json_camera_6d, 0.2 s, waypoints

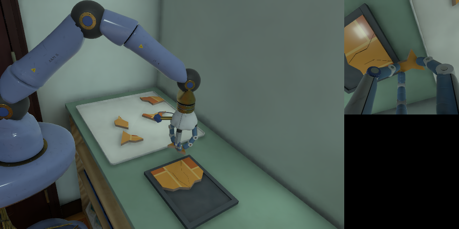R 32 111 918, -8 86 50, 39 -44 81, 31, tips 0 -13 146, 37 23 146, -13 7 146. Base. Camera 616, 8 -86 -50
{"arm": {"position": [0.032, 0.111, 0.918], "rotation": [-0.918, -0.257, 0.303, 0.390, -0.439, 0.809], "gripper": 0.031, "thumb": [0.000, -0.013, 0.146], "index": [0.037, 0.023, 0.146], "middle": [-0.013, 0.007, 0.146]}, "base": [0.000, 0.000, 0.000]}

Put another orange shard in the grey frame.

{"arm": {"position": [0.033, 0.131, 0.884], "rotation": [-0.993, -0.112, 0.040, 0.090, -0.497, 0.863], "gripper": 0.017, "thumb": [0.000, 0.000, 0.139], "index": [0.020, 0.011, 0.141], "middle": [0.004, -0.003, 0.135]}, "base": [0.000, 0.000, 0.000]}
